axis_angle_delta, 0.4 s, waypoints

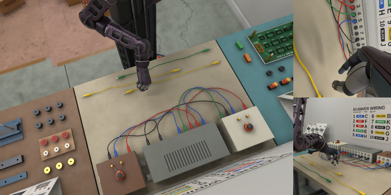R 214 -279 55, -12 -53 -84, 97 -23 1, 8, tips 13 24 104, 13 54 105, 5 36 63, -9 34 56, -18 33 50. Base. Camera 544 -514 965, -28 23 -93, 72 69 -5

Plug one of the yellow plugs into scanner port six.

position: -3.8 -2.7 -2.7; rotation: -0.37 0.17 -0.91 9.2; gripper: 0.8; thumb: 0.0 0.0 0.0; index: 0.0 0.1 0.0; middle: 0.0 0.0 0.0; ring: 0.0 0.0 -0.1; little: 0.0 0.0 0.0
base: 0.0 0.0 0.0
